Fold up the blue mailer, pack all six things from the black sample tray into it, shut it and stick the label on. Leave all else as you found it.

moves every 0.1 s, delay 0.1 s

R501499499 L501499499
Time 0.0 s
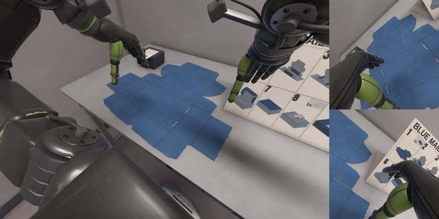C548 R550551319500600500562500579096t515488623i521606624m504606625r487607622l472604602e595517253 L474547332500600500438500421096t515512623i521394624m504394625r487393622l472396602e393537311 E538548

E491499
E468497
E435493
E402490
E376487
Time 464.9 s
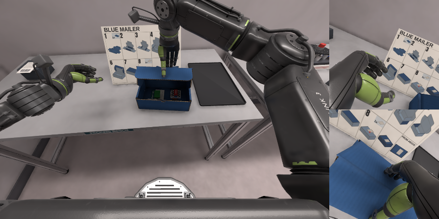C552 R498574360498594465505535593096t515491624i521602625m503603625r488602622l472602604e563537315 L429574353560550563565515426042t515482624i521425626m504424625r487424621l473422609e366562249 E500552

R501506498504500500500
R501506498505500500500i500501500m501500500
R501506497506500500500t501501500
R501505497506500499500
R501505497506500499500
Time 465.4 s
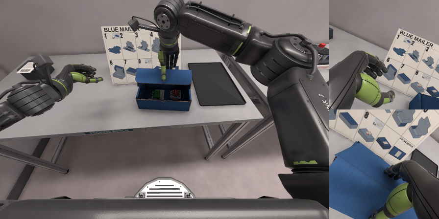C552 R498577360499596473505527596096t515490624i521602625m504602625r488602622l472602604e566538315 L429574353560550563565515426042t515482624i521425626m504424625r487424621l473422609e366562249 E500552

R500505498507500500500t501502501
R501506499507500500500
R501506499506500500500
R501505500505500500500
R501505501505500500500t500503501r500496500l500499501
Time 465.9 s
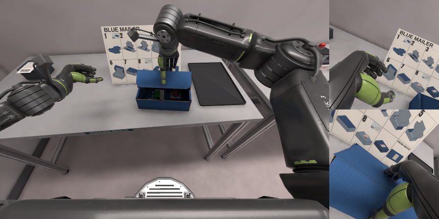C552 R498580360500599485505515599096t515490624i521602625m504603625r488602622l472602604e569539314 L429574354560550563565515426042t515482624i521425626m504424625r487424621l473422609e366562249 E500552

R501505501505501500500t500507502i500498500m500498500l500496502
R501505500505500500500t500508502
R501505500505500500500t501500500i500501500m499500500r500503500l500501499
R501506500504500500500i500504499m500501500r500504500l500503499
R501506501504500500500l500502499
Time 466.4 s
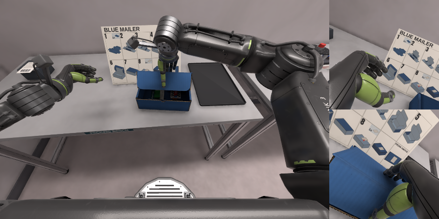C552 R498583361500600494505506600094t514491624i521599626m504601625r488601622l472600604e570541315 L429574354560550563565515426042t515482624i521425626m504424625r487424621l473422609e366562249 E500552

hold
R501501500l500501500
Rt501503501l500501500
Rt501504501i500499500
Rt502505502
hold
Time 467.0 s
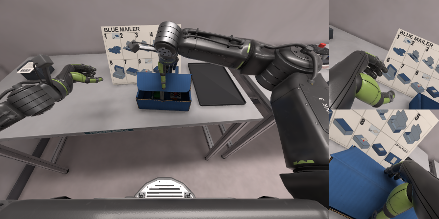C552 R498584361500600496505504600096t514489623i521602625m504602625r488603622l472602604e571542315 L429574354560550563565515426042t515482624i521425626m504424625r487424621l473422609e366562249 E500552

Rt502505502
Rt502506502
Rt502503501m500499500r500499500
R500500499501500500500t501504501i500498501r500493500l500495502
R500502497502501500500t500508502i500495501m500498500
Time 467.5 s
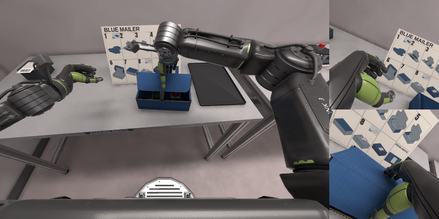C552 R498584362500600496505504600096t515490624i521602625m504602625r488602622l472601604e571542315 L429574354560550563565515426042t515482624i521425626m504424625r487424621l473422609e366562249 E500552

R500503496503501500500
R500503496503500500500t501508502i500495500m500498500r500498500l500498501
R500502496502500500500m500498500
Ri500495501m500497500r500498500
Rt502506501i500495501
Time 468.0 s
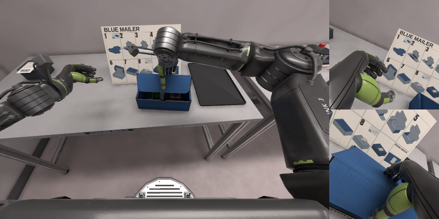C552 R498585360500600500506500600091t514493625i521599625m504600625r488596622l473596606e571542314 L429574354560550563565515426042t515482624i521425626m504424625r487424621l473422609e366562249 E500552

Ri500494501
Rr500499500
R501501498501500500500l500499501
R501502498503500500500
R501503498504500500500
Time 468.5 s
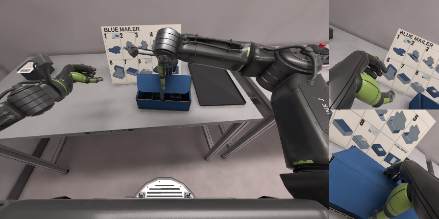C552 R498585360500600501506499600090t514494624i521599625m504600625r488595622l473595607e571542314 L429574353560550563565515426042t515482624i521425626m504424625r487424621l473422609e366562249 E500552

R501503498504500500500t502507502i500494501m500497501
R501503499503500500500
R501503499503501500500
R501503499503501500500
hold
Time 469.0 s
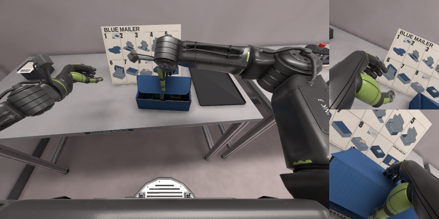C552 R498587360500600507506493600087t514495625i521596626m504598626r488595622l473594607e572543314 L429574354560550563565515426042t515482624i521425626m504424625r487424621l473422609e366562249 E500552

R501501499
R501500499500500500500
hold
R501501499501500500500
R501503499504500500500
R501504498505500500500
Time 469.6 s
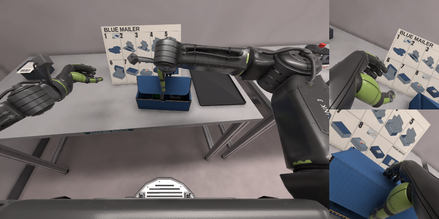C552 R498587360501600510506490599086t514495625i521596626m504597626r488595622l473594607e572543314 L429574354560550563565515426042t515482624i521425626m504424625r487424621l473422609e366562249 E500552

R501504498505500500500m500499499r500499500
R501503499504500500500
hold
Rr500499500
R501500500
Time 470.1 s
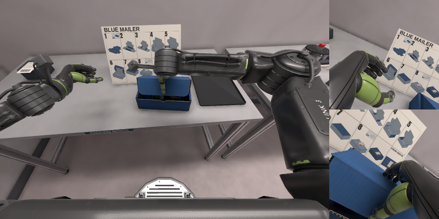C552 R498589360501599516505484599085t514496625i521595626m504596625r488593622l473594607e572544314 L429574354560550563565515426042t515482624i521425626m504424625r487424621l473422609e366562249 E500552

hold
Rr500499500
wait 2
R501502500502501500500r500499500
R501504500503501500500
R501504499504500500500
R501504499504500500500
R502505500503500500500
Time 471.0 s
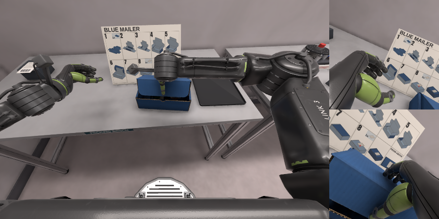C552 R498590360501598521505479598084t515496625i521594626m504596625r488592622l473594607e572545315 L429574354560550563565515426042t515482624i521425626m504424625r487424621l473422609e366562249 E500552

R502504500503500500500t501505500
R502503500
Rt500505500l500499500
Rt500506501i500497500m500499500r500499500l500498501
Rt500507501i500496500
hold
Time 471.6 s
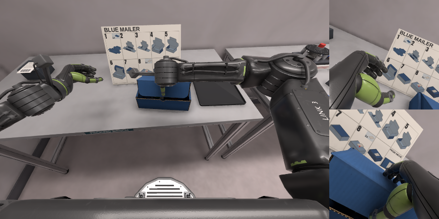C552 R498591360501597524505476597084t515496625i521595626m504596625r488591622l473593608e573546315 L429574354560550563565515426042t515482624i521425626m504424625r487424621l473422609e366562249 E500552

hold
hold
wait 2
R501501500501501500500
R501502499502501500500
R501503498502500500500t499507501i500496501m500498501r500499500l500499500
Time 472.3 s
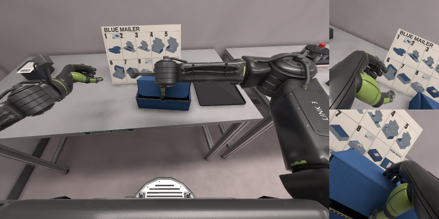C552 R498592360501597525506475597083t515497625i521594625m504595625r488591621l473592608e572547315 L429574354560550563565515426042t515482624i521425626m504424625r487424621l473422609e366562249 E500552

R501504497503500499500
R501504497503500499500
R501505497503500500500
R501505498502500500500
R501505498502500500500
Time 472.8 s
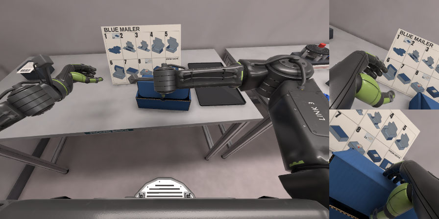C552 R498593359502595530506470595082t514498625i521595626m504595626r488591621l473591608e572548315 L429574354560550563565515426042t515482624i521425626m504424625r487424621l473422609e366562249 E500552

R501506497
R501505497
R501503497498500500500
R501502496496500500500
R501501496495500500500t501505500i500494500m500497499
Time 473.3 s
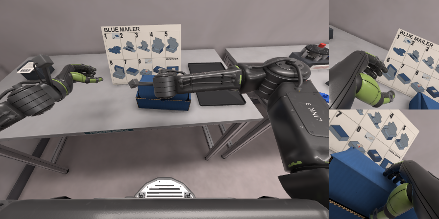C552 R497595359502595532506468594082t514498625i521595626m504596626r488591621l473591608e572549315 L429574354560550563565515426042t515482624i521425626m504424625r487424621l473422609e366562249 E500552

R501501496495500500500
R501501495495500501500
R501501495495500501500
R501502495495500500500t500503501r500499500
R501502496495500500500
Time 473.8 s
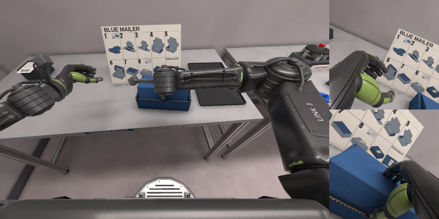C552 R497595357501597525506475597080t515500625i521594625m504596625r488591621l473591608e572549315 L429574354560550563565515426042t515482624i521425626m504424625r487424621l473422609e366562249 E500552

R501502496495500500500
R501501497496500500500t500505501m500496501r500499500e500497500
R501501497496500500500t500506500i500494501
R501501497t500507500i500493501m500495501r500498500l500499501
Rt500502499i500495500m500496500
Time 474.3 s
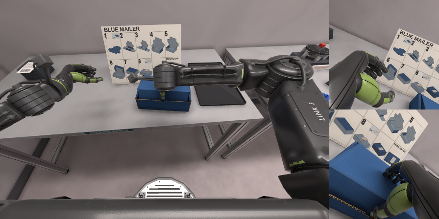C552 R497595356502598519506481598076t515504626i521593625m504596625r488590621l473591608e572548315 L429574354560550563565515426042t515482624i521425626m504424625r487424621l473422609e366562249 E500552

Rt500501500
Rt500502500m500495500r500499500l500498501
Rt500503500i500494500m500494500
hold
Ri500495501r500499500
Rt500504500i500495501m500494500l499499500
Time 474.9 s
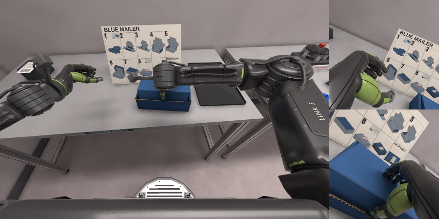C552 R497595355502598518506482598073t515505625i521591625m504595625r488588621l473588609e572548315 L429574354560550563565515426042t515482624i521425626m504424625r487424621l473422609e366562249 E500552

hold
Rt500502500i500496500m500496500r500501500
R501502497t500495501i500503501m500502501r499508501l499510497
R501502495t500487500i500507501m500508501r500511500l500512496
R501502494t500485498i500509500m500510500r500515500l499517493
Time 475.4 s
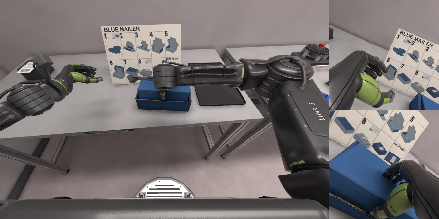C552 R497595355502598518506481598077t515503626i521593626m504596625r488592622l473589609e572548315 L429574354560550563565515426042t515482624i521425626m504424625r487424621l473422609e366562249 E500552

R501503495i500508499m500509500
R502503495499501501500i500508498m500504500
R502503495498501500500i500506498m500501500r500502500
R502504495m500499500
R501505495497500500500m500497500
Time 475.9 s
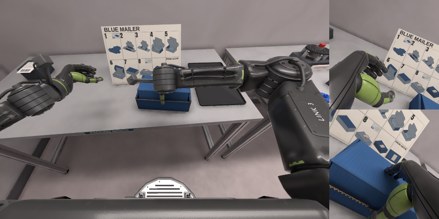C552 R497596353501598517507482598096t515490623i521606624m504608625r488605622l472603603e572549315 L429574354560550563565515426042t515482624i521425626m504424625r487424621l473422609e366562249 E500552

R501506496m499495500
R502505496497500501500m500494501
R502505495i501500500m500493501
R501505496497500500500i500499500m500493502
R500506496m500492502
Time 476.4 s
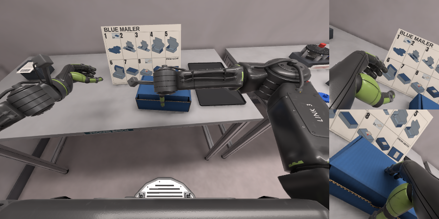C552 R497598351501599515506485599096t515490623i521605624m504607624r488605622l472603603e573550314 L429574354560550563565515426042t515482624i521425626m504424625r487424621l473422609e366562249 E500552

R500506496497500500500
R501506497m500493501
R501505498
R502504498498501500500i500503499
hold
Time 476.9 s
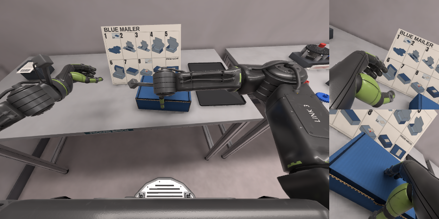C552 R497601350501599512506487599096t515490623i521601626m504604625r488605622l472603603e572551315 L429574354560550563565515426042t515482624i521425626m504424625r487424621l473422609e366562249 E500552

R502503498498500500500
hold
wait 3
R502497498 L500500501501500503500
R502490498 L499501503502500505500
R502482500500497501500m499496501e503488499 L499501504502500506500
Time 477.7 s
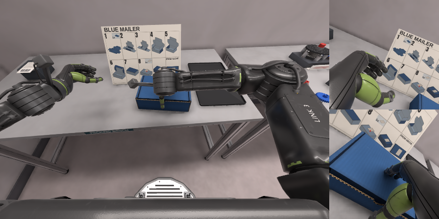C552 R497600350501599512506488599096t515490623i521602625m504603625r488605622l472603603e572551315 L429574354559551563565516426042t515482624i521425626m504424625r487424621l473422609e366562249 E500552

R503476501503494501500m500503500 L498502505503499508500
R507475503505491500500m500505499 L498504507504499509500
R511478504505489500500 L497506508504500510500
R514482505504488501500 L498504507504500510500
R516486505504487501500 L498504507504499510500
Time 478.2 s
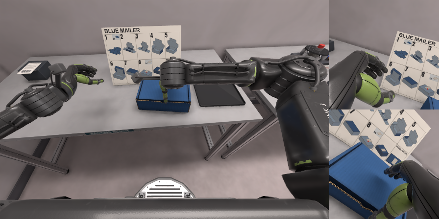C552 R500591352499599517494483598096t515490623i521602625m504604625r488605622l472603603e579546313 L427578358550555566562530428042t515482624i521425626m504424625r487424621l473422609e368567251 E500552

R517489504504487502500 L498504507504499510500
R518490504504487502500 L497504507504500510500
R520492504504487502500 L497504506504500510500
R521493504504487502500 L498504506504499510500
R521494504503487502500 L498505507504499510500
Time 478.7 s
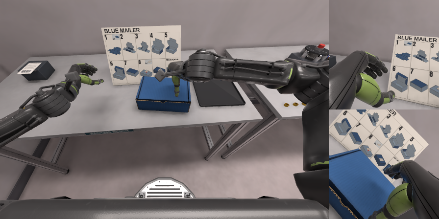C552 R508585355492597523471475592096t515490623i521602625m504604625r488605622l472603603e596547305 L424581362539559571555547431042t515482624i521425626m504424625r487424621l473422609e369572254 E500552

R521495504503487501500 L497506508504499510500
R521496504504487501500 L497506508504500509500
R520496503504486502500 L497505507504500510500
R520496504503486502500 L496504507504499510500
R520496505503487502500 L496504507504499510500
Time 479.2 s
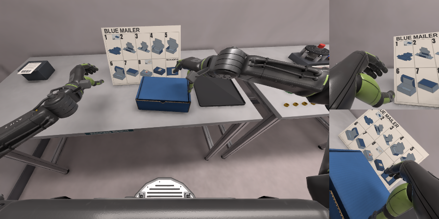C552 R519583357483595526449469580096t515490623i521603625m504604625r488605622l472603603e610548293 L422585367527560576545561435042t515482624i521425626m504424625r487424621l473422609e371577256 E500552

R520497505503487503500 L496505507504500510500
R520498505502487503500 L497505507504500510500
R519498505502487503500 L497504508504499509500
R519497506502487503500 L496504508504499510500
R519497506502487503500 L497505508504500510500e503507505
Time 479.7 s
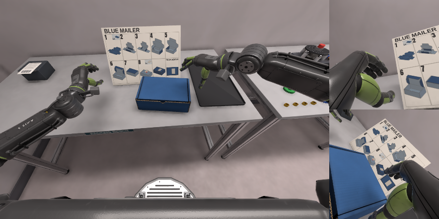C552 R529582361472593525433462564096t515490623i521603625m504604625r488605622l472603603e617549285 L419588372515558580533573441042t515482624i521425626m504424625r487424621l473422609e373581258 E500552

R519497505502486503500e502512497 L497507507504500510500
R520498504502486503500 L497506507504499510500
R520498505502486503500 L498505507504499510500
R520499506502486503500 L498506507504500510500
R519498506502487503500 L497505508504500509500
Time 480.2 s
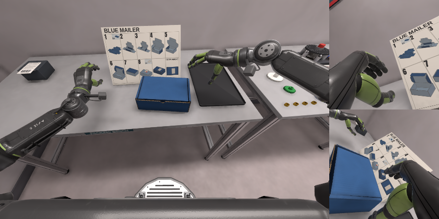C552 R539580364461590520421456544096t515490623i521603625m504604625r488605622l472603603e618555283 L417591377504554584519582447042t515482624i521425626m504424625r487424621l473422609e375585260 E500552

R518499505502487503500 L497505507504499509500
R517500503502488503500 L497504506504499508500
R514500503502491502500 L498504505503500507500
R511499502501494501500 L498503504502500505500
R506499500
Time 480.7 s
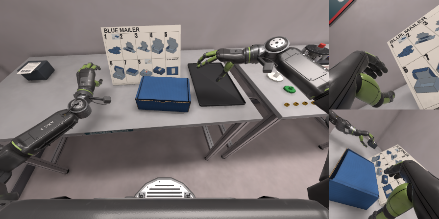C552 R548580367452587513416450524096t515490623i521603625m504604625r488605622l472603603e614560287 L415593381495548588505588452042t515482624i521425626m504424625r487424621l473422609e378589262 E500552

R502499499500499500500
L500498498500500500500
hold
L500499499
Lt500503501i500495501m500498501r500501500
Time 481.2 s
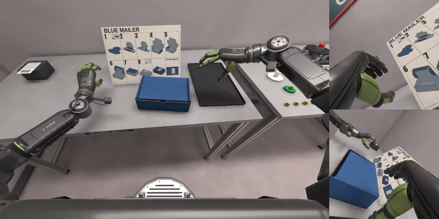C552 R550580367451587512416450521096t515490623i521603625m504604625r488605622l472603603e613560288 L415594381494547588503588453042t515482624i521425626m504424625r487424621l473422609e379590262 E500552

Lt500512502i501485502m501491502r500512496l501507499
Lt500523500i502478500m501480501r502532475l503524491
Lt500525498i502479499m502474500r502534455l506538470
Lt500519497i502484497m502479499r503520453l505530457
Lr501505474l503513464
Ll501501483
